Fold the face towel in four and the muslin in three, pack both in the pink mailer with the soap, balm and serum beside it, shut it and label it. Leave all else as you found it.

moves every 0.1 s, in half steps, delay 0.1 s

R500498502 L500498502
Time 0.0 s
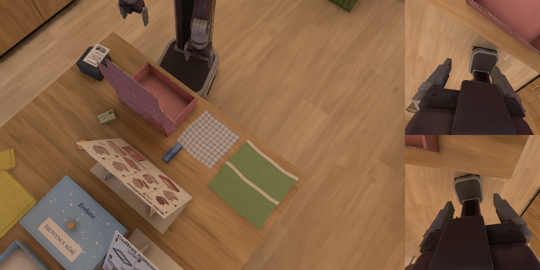C569 R433796506500600500407500536094e435676536 L505801454500600500407500536094e514686492

B500501500
B501505499
B503511497
B505516496
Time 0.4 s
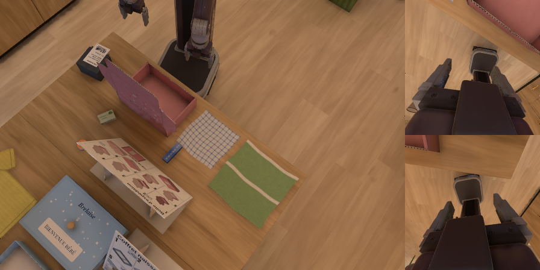C569 R433796505500600500407500536094e436676536 L505801454500600500407500536094e514686492

B506522495
B508527494
B509532493
B511536491
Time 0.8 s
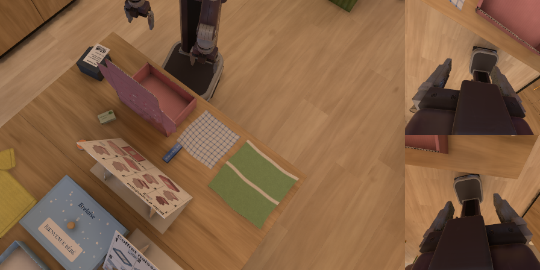C569 R441796499500600500407500537094e442676531 L512801447500600500407500537094e520686486

B512541490
B513545489
B514549489
B515554488
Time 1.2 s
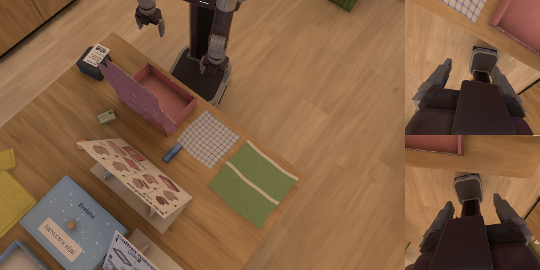C569 R453796490500600500408500540094e455676522 L523801435500600500408500540094e532686474

B516557487
B518560485
B519563485
B519566485
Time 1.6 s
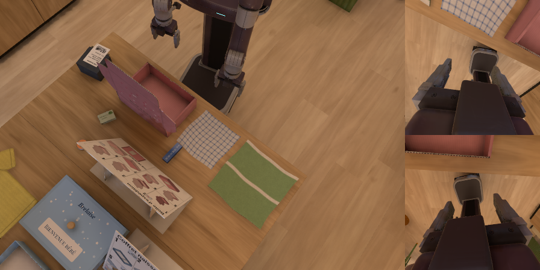C569 R469796477500600500410500543094e473676508 L536801420500600500410500543094e548686457

B520567484
B521569483
B521571483
B521572483
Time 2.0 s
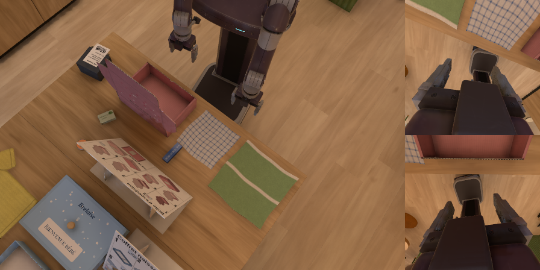C569 R490796457500600500412500548094e494676490 L554801397500600500412500548094e566686436

B521572483
B521572483
B521572483
B521571483
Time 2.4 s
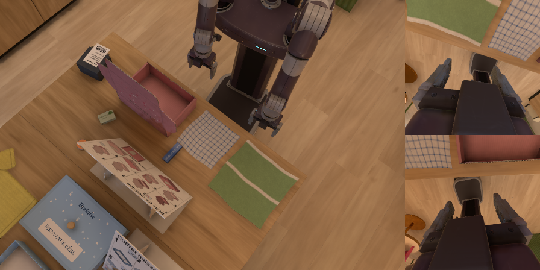C569 R508796440500600500415500552094e515676470 L569801376500600500415500552094e584686412

B521571484
B520569484
B519567484
B519564485
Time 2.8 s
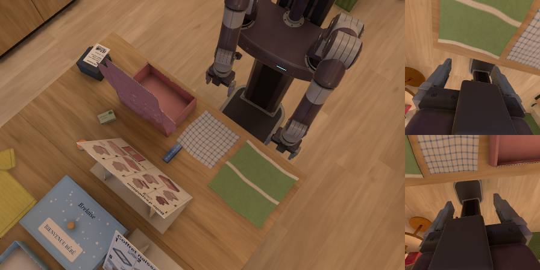C569 R528796417500600500418500557094e535676449 L586801350500600500418500557094e601686388

B518562486
B517559486
B516556486
B515552488
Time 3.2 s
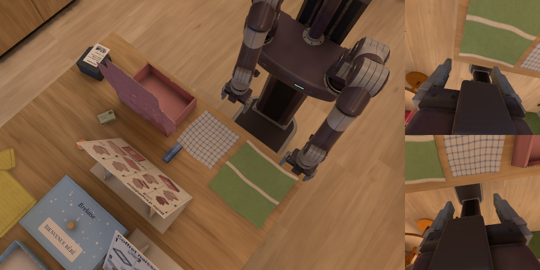C569 R543796399500600500420500560094e552676430 L598801330500600500420500560094e615686366

B514548489
B513544490
B512539490
B510535491
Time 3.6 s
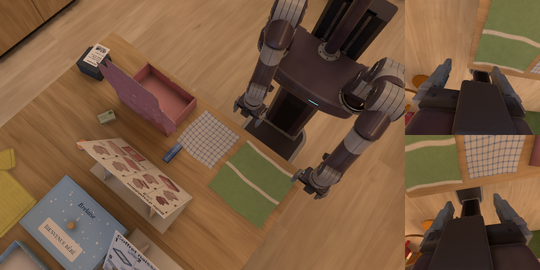C569 R554796384500600500422500563094e564676415 L606801313500600500422500563094e625686348

B509530493
B507525495
B505519496
B504514496
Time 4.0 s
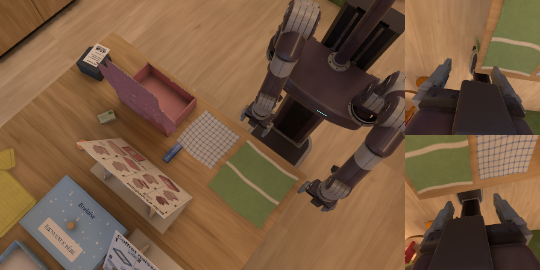C569 R560796375500600500423500564094e571676405 L611801303500600500423500564094e631686337

B503509498
hold
hold
hold
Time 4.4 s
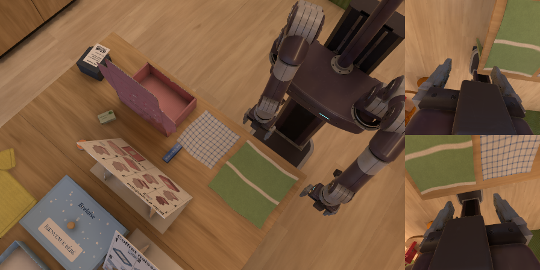C569 R561796373500600500424500565094e574676401 L612801301500600500424500565094e633686333

hold
hold
hold
R493498493500494500500 L492498499500506500500
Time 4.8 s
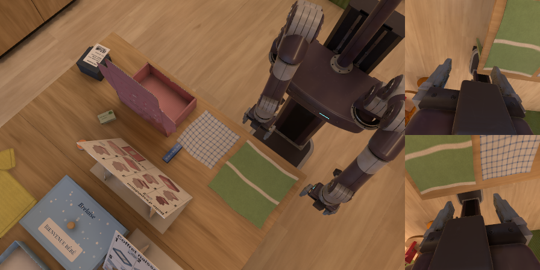C569 R561796373500600500424500565094e574676401 L612801301500600500424500565094e633686333

R485500484500486500494 L483498497500514500494
R478502475500478500500 L472500492500520500500
R470504466500474500490 L464502489500526500495
R468508461500468500500 L460506488500532500500
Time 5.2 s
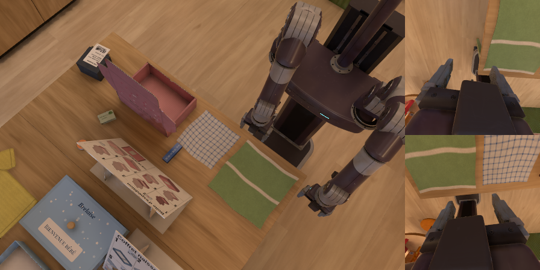C569 R558797369500600501416500555082e572678399 L608801299500600500432500573082e631687333

R467512457498464500495 L456510489498534500495
R467512457498464500500 L456512489498536502500
R467514459498464502494 L456514489500536502494
R467518459498462502500 L458516488500536500500
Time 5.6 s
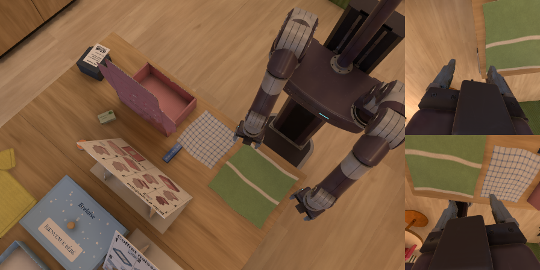C569 R550799359501600500405500532071e567683393 L598804296500600500453500588071e626691331

R470522460498462500495 L460520490498536500495
R468526461498464500500 L460520492498536502500
R466528463500464502494 L461520494500534502494
R466528465500462502500 L463522494500534500500
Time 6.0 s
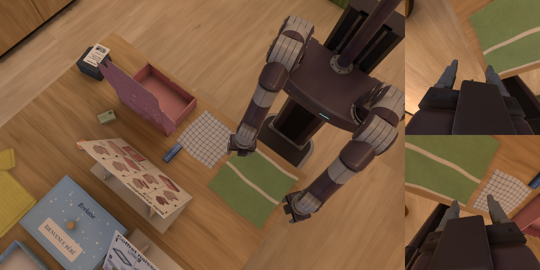C569 R543805350501600500400501504060e563690387 L589808294500600500478500598060e620698329

R468528464498462500495 L465526493498536500495
R470532466498464500500 L467528495498536502500
R473536468498464500495 L469528495500536502495
R472536466498464500500 L471528496500536500500
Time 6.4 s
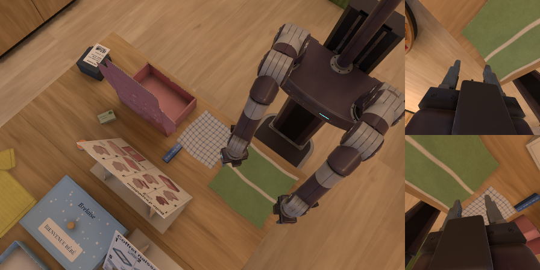C569 R537811343501600501402501479056e558699381 L582814292500600500501500600056e615705327

R473534468498464502495 L471530496498536500495
R475534467498464502500 L473530496498534502500
R477536469498464500496 L475530498500534502495
R479540471498462500500 L476536500500536500500
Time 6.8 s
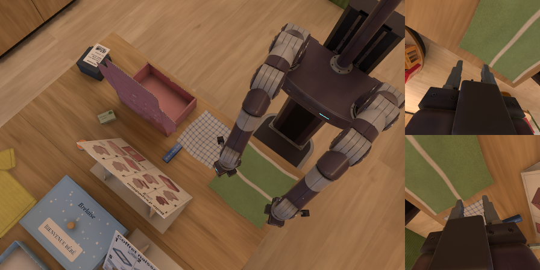C569 R530820334500600501413501450041e554710376 L575821291500600500531500595040e610713326

R479544471498462502496 L476542500498536500497
R482548474498466502500 L480542499498534502500
R485548480498470500500 L484540500500530502500
R488540486498478500500 L490534500500524500500
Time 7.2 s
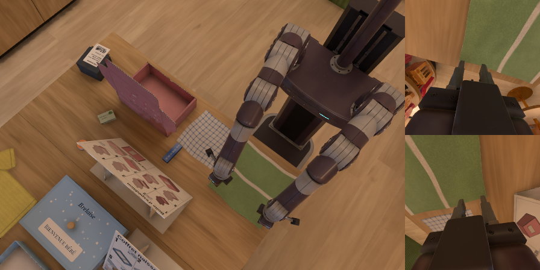C569 R526830328500600501429501429038e552723372 L570830290500600500555500584038e607723325

R493528491498484500500 L494524499498516500500
R497514496 L498510500498508502500
R500504500498498502503 L500502502500502502503
L502498502500500500500
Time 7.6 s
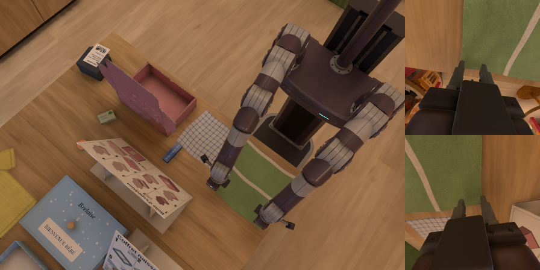C569 R524835326501600500437501422038e550731371 L569835290500600500563500578038e605729325

R502496502500500500497 L502498502500500500496
hold
R500498502
hold
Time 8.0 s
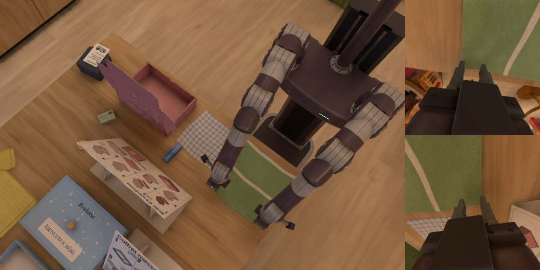C569 R524835326500600500437500422036e550731371 L569835290500600500563500578037e605729325

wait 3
R502496502 L502496502
L503496504
hold
hold
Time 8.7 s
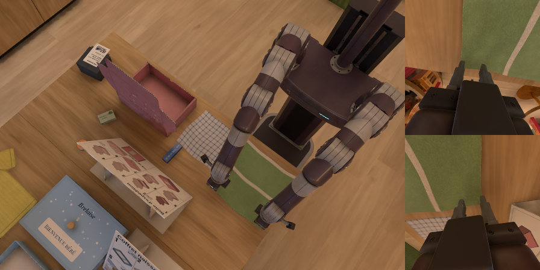C569 R524835326500600500437500422036e550731371 L569835290500600500563500578037e605729325

hold
R501506504 L500506500
R501516504 L498516498
R500520502 L498520498
R500520502 L498522498
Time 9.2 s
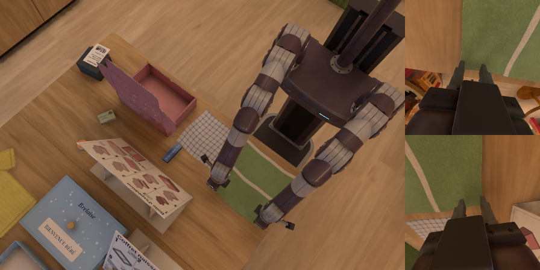C569 R524837327500600500437500422036e550732371 L569837290500600500563500578037e605731324

R501520504 L500522498
R501518504 L500518500
R502510502 L500510500
R502502502
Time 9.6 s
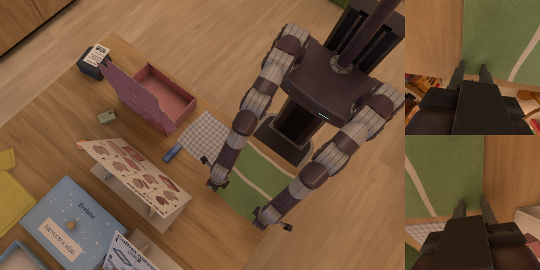C569 R524841327500600500437500422036e550736371 L568841289500600501563499578037e605736324

hold
R500502502
R500502502500500500495 L502502502498500500495
R503502504 L503502504
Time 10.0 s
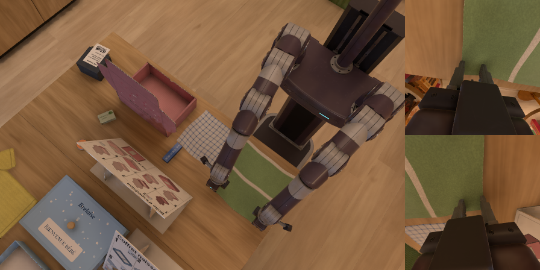C569 R524842327500600500437500422036e550737371 L568842289500600500563500578037e605736324

R503500506500500500494 L505502505500500500495
R505500507 L505502507
R507500509500500500495 L507502507500500500495
R507500509 L507502509
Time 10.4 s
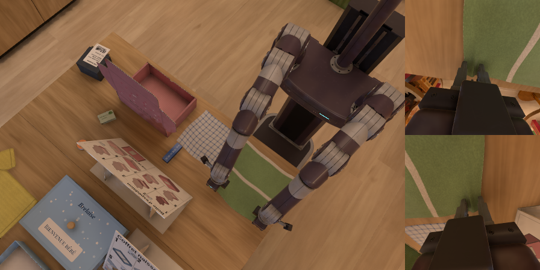C569 R524842327500600500437500422021e550736371 L568842290500600500563500578021e605735324

R507500507500500500495 L507502509502500500494
R505500507 L507502509
R505500507500500500494 L505502507500500498495
R505500507 L505502507
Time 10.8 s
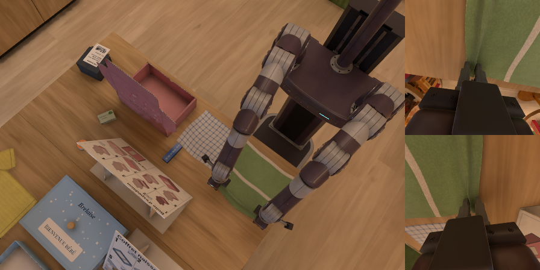C569 R525841328500600500437500422016e550735371 L569842291499600500563500578016e605734324

R505500507500500500497 L507502507500500500497
R505500507 L507502509
R507500507 L507502509
R505498507 L507502509
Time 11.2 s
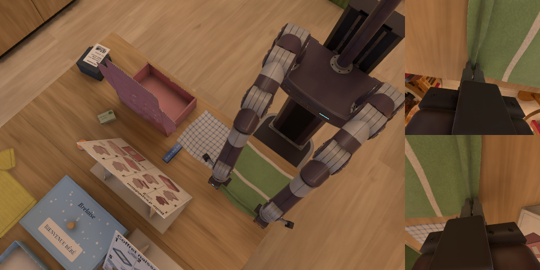C569 R526841329500600499437499422008e550733371 L570841291499600499563501578008e605733325

R505498507 L507502509
L507502507
hold
hold
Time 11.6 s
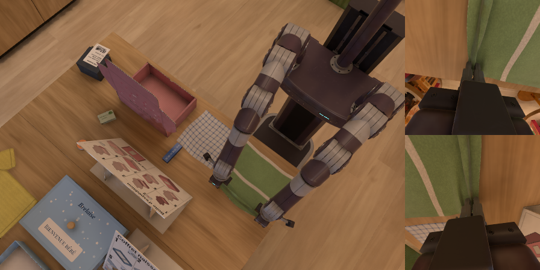C569 R527841330500600500437500422008e551732371 L570841292500600500563501578008e605732325

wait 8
R503490504498500500500 L505492503498500502500
R507480507494500503500 L505482507497500505500
R510468511491500505500 L510470511493500507500
R513460516487500508500 L515460516491500509500
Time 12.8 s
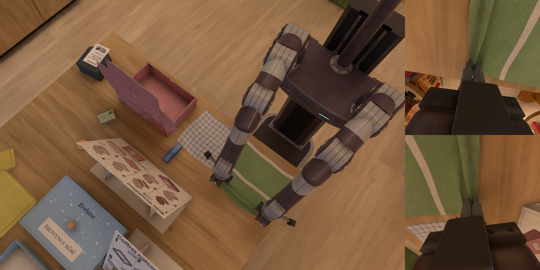C569 R528839331499600497437497422007e551729372 L571839293497600498563503578008e605729325

R518456524487500508500 L520456523490500512500
R523456529485500508495 L523456529488500512500
R527460532485500508500 L528458534488500512500
R530464534487500508500 L530464536490500512500
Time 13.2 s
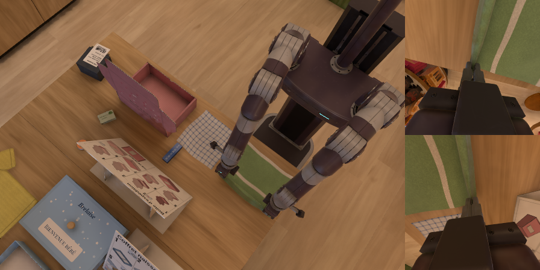C569 R532830336492599486437484424004e554716376 L575830298488599489562516577008e609716329

R527474528489500506500 L525476529493500509500
R522484523493500505500 L521484519495500507500
R519490519494500503500 L517490516495500505500
R517492518492500503500 L515490518497500507500
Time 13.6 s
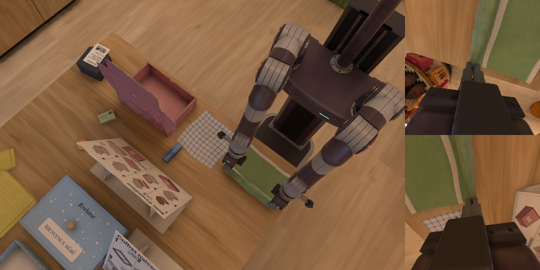C569 R536825341488597479438476425004e558707380 L580826303482597484561524576008e612707333

R520490525491500505500 L520488527495500509500
R530488536489500508500 L534486537494502511500
R537490543487500508500e517482507 L541488544492502511500
R539496544485500508500 L541494544490500514500
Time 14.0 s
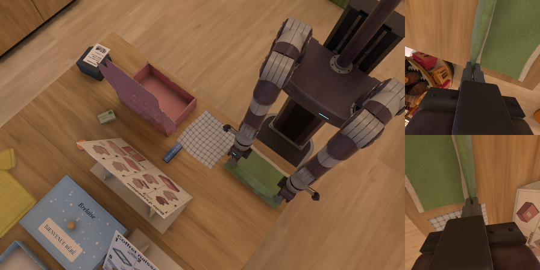C569 R542823347484595472440468427004e560703382 L585823310475595479559532574008e615703336

R539502543485500508500 L537502543490500514500
R537508541485500508500 L537510543490500512500
R535514541485500506500 L537514541490500514500
R535520541483500507500 L537520541490500514500
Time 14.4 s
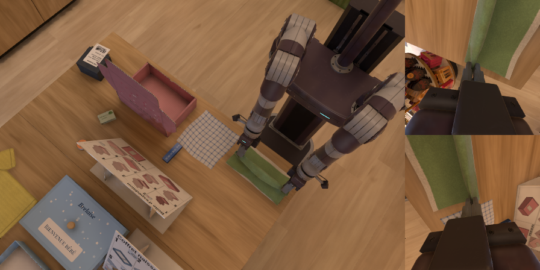C569 R550824356479590461442457431004e564702383 L593824319466590472555543571008e618703339

R532526539481500509500 L534526539490500514500
R528532536481500509500 L530534536488500516500
R525538529483500509500 L523538529488500516500
R519540521485500506500 L517538520490500514500
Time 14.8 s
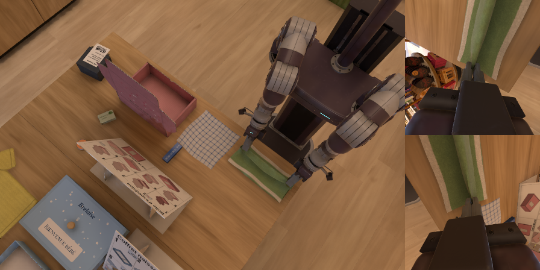C569 R556830364474583450445445437004e566713381 L600831326456583465550555567008e616713339

R514536514487498506500 L512534514492502511500
R510528511489498506500 L510528513493502509500
R505516509492500503500 L507518509497500507500
L505506505
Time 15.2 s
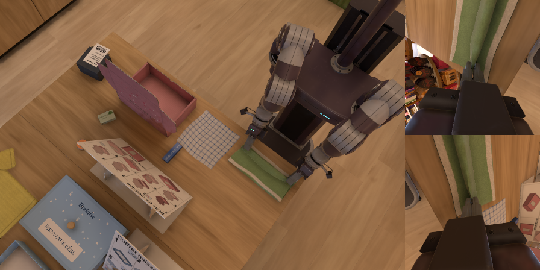C569 R559838367471577443447438442004e568727379 L602838329450577461546562564008e616726339

Le463526467
Le463522469
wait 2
R500498500498500502515 L500498500498500500500
R500498500498500500506 L500498500498500500505
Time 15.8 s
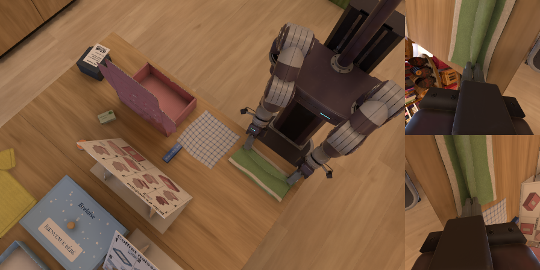C569 R559838367471577443447437442004e568729379 L603838329449577461545562564008e616728338

R498496498500500500500 L500496498500500500511
R497494496500500500509
R497494494500500500518 L497496496500500500509
R497494494 L498496498
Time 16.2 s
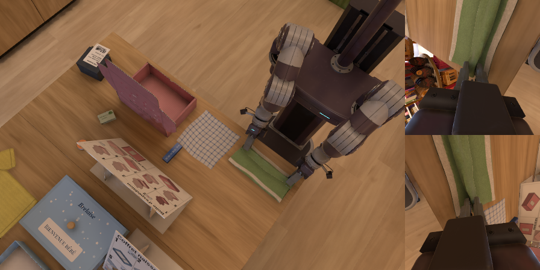C569 R559837366471576443448437443012e568728379 L602838329449577461545562564019e616728338

R500492500 L500494500
R509490517 L514490512
R515488534 L526488522
R515488532 L526488522
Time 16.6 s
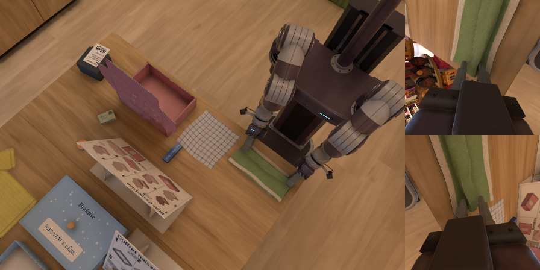C569 R558836366471577443447437443028e568727379 L602837328449577461545563563028e616727338

hold
R503498504 L505498503
hold
hold
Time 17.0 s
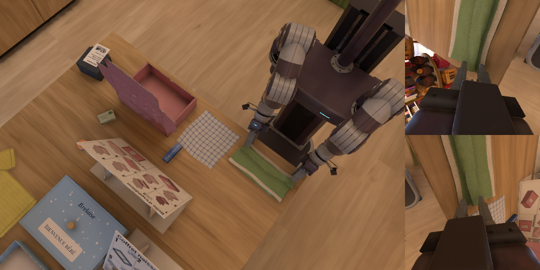C569 R561835371471577443447437443028e569726380 L606835332449577461545563563028e617726339

hold
R502500498506502497504 L498498502503500495504
R503500493513502494511 L494496503508500489512
R504498489521500489500 L488494502513500482500
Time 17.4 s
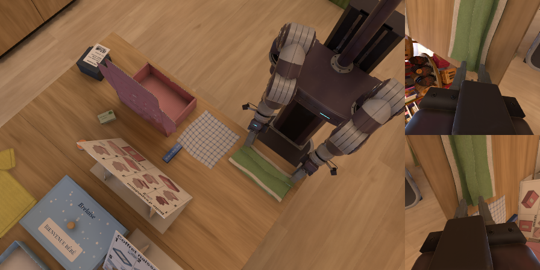C569 R561835370471578444447438442030e569726379 L606835332450578461546561564032e617726339

R504498485524500486508 L486494500517500477507
R502498486526500486500 L486496502519500477500
R504496485528500486507 L488496502521500477508
R504496487528500486500 L488496502520500475500
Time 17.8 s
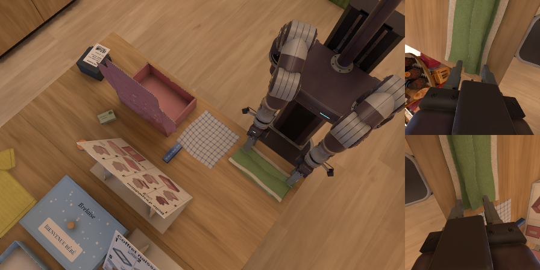C569 R561835367478588458442454433047e569716378 L603834332463588471554546570047e614716340

R504498487528500486507 L488496502518500475506
R504498489528500484500 L488498502518500475500
R504502489528500484503 L488502502518500475504
R505514491528500486500 L488514504520500475500
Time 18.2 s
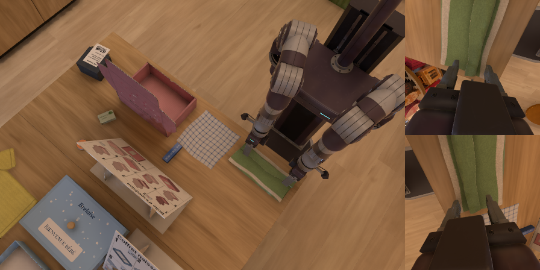C569 R562835364489597477438475426061e569709378 L601834332480597484561525575061e612709341

R505522491526500488500 L490524504519500477500
R505522493522500488500e489522469 L492524503515500481500e491516493
R503518495517500491500e493512483 L496518503512500486500e480520489
R502510500e491514483
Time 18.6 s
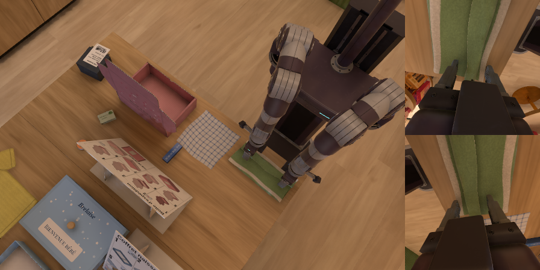C569 R563839362498600496436496423064e567712373 L598838332496600497563504577065e608712340

R500504502502500500505 L501502504502500498504
R502500502
L500498502500500500497
R500498502500500500497
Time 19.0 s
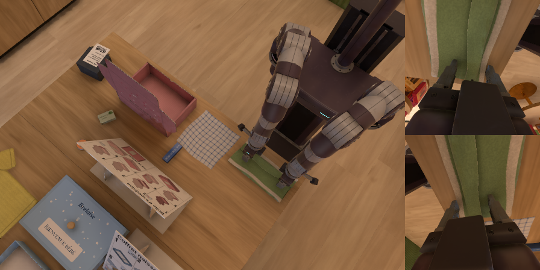C569 R563840362500600500436500423069e566714371 L598840333500600500563500577069e606713339

hold
hold
hold
R505496505 L507496507
